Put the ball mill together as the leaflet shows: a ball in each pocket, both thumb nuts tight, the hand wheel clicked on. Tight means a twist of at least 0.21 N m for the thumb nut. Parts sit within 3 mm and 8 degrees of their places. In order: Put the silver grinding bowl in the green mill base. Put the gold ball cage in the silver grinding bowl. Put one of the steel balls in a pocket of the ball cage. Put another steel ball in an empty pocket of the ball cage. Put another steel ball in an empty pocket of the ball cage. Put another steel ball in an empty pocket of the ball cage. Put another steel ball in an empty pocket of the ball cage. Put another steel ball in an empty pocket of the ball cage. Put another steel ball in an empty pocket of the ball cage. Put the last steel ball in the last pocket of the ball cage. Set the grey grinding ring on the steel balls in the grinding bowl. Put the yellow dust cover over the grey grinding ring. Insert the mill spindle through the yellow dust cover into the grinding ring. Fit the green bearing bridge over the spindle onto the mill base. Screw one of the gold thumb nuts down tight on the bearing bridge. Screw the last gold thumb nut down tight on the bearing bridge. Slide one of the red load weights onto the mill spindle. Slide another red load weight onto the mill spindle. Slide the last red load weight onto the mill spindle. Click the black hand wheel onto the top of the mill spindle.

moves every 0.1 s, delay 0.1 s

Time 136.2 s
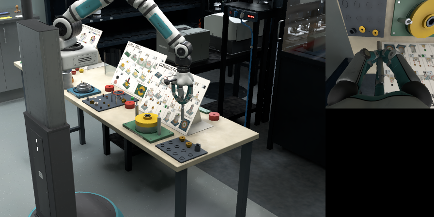C523 R525694736501600500526500597006t500490646i509497647m507509646r493509647l490497646e453565760

R456495533
R454495530
R452497526
R451499523
R452502519
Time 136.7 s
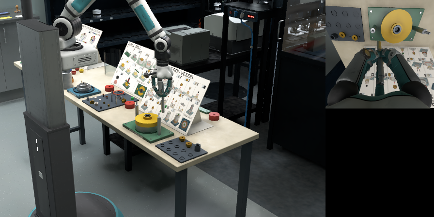C523 R500692753500600500526500597006t500490646i509497647m507509646r493509647l490497646e441550769

R455505514
R469510509
R484513504
R494509501
hold
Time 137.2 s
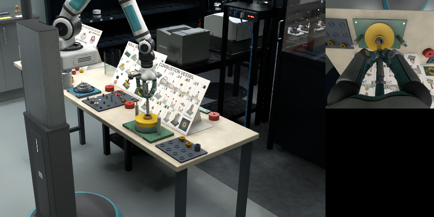C523 R483698759500600500526500597006t500490646i509497647m507509646r493509647l490497646e436545772

hold
R499498500500499500500
hold
hold
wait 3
R500500500
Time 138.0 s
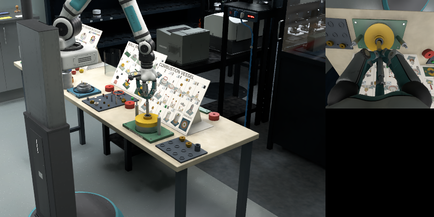C523 R484698759500600500525500597006t500490646i509497647m507509646r493509647l490497646e436546771

hold
hold
Rl526510478
hold
hold
R498500500
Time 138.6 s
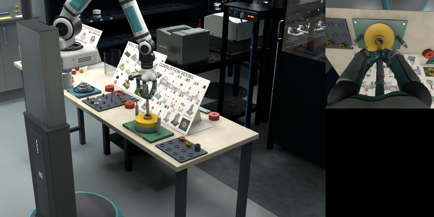C523 R484698759500600500525500597006t500490646i509497647m507509646r493510647l490497646e436546771

R498501500
R499503500
R499504500i473511479
R499504500
R499504500
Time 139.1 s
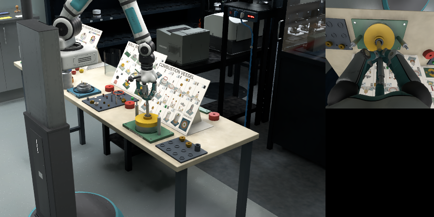C523 R483700759500600500525500597006t500490646i510497647m507509646r493510647l490497646e438547771

R499504500
R499504500
R499504500
R499504500
R499504500
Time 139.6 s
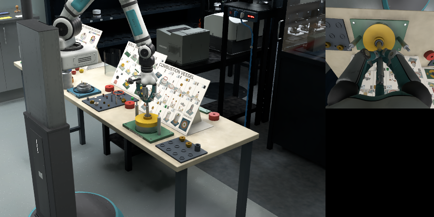C523 R483703759500600500525500597006t500490646i510497647m507509646r493510647l490497646e440549770

R499504499
R499504499
R499503500
R499502500
R499500500
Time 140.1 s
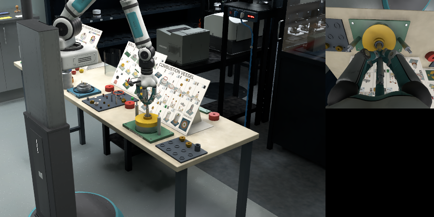C523 R483706759500600500525500597006t500490646i510497647m507509646r493510647l490497646e442550770

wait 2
R499500500t500511494i485506491m490488491r511487490l514505491
Rt500499500i499500500m500499500r500499500l501500500
Ri501500500m500501500r500501500l499500500
R499499500
R499492500t500500499i500500499m500500499r500500499l500500499
R499484500t500499499i501500499m500500499r500500499l500500499
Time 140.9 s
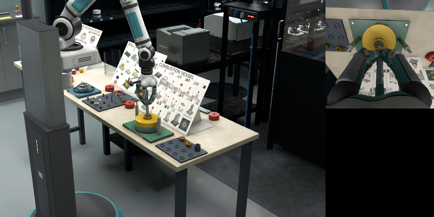C523 R483705759500600500525500597010t500488647i512496647m508511647r492512648l487496646e442550770

R499480500t500495499i504499499m503503499r497503499l496499499
R498478500t500491500i510497499m505507499r495507499l491497500
R499477500t500488501i512496500m507509500r494509500l488496501
R499478500t500488501i512496500m507510501r493509500l488496501
R499478500t500489501i511496501m507509501r493509501l489496501
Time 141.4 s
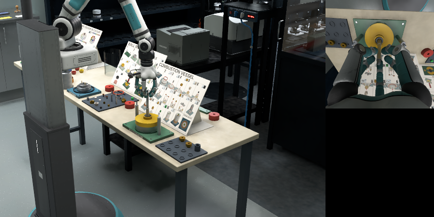C523 R483694759500600500525500597029t500477646i521493646m513518646r487518646l478493646e434544772

R499478500t500490500i510497500m506509500r493509500l489496500
R499478500t500489500i511496500m506509500r493509500l489496500
R500479500t500489500i511496500m507510500r493509500l488496500
R500480500t500489500i512496500m507510500r493510500l488496500
R499483500t500489500i511496500m507510500r493510500l488496500
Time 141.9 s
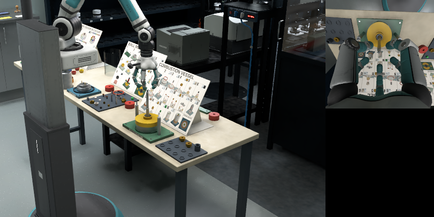C523 R483682759500600500525500597062t500460647i537488646m523531647r477531647l462488647e425538774

R499490500t500489500i511497500m507510500r493510500l489496500
Rt500492500i508498500
Rl496499500
hold
B501501500
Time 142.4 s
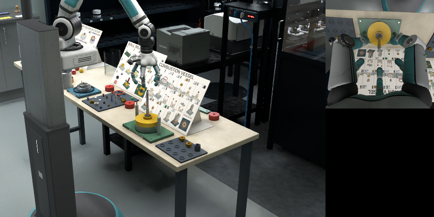C523 R483679759500600500525500597088t500447647i549484646m531542647r469542647l450484647e422537775

B507505500
B518513500
B530521501
B538526501
B540528500
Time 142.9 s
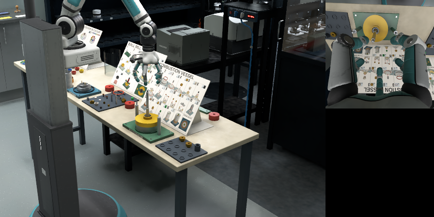C523 R486679770500600500525500597089t500447647i550484646m531542647r469542647l450484647e424537784

B536525500
B527519501
B515510501
hold
R499499495
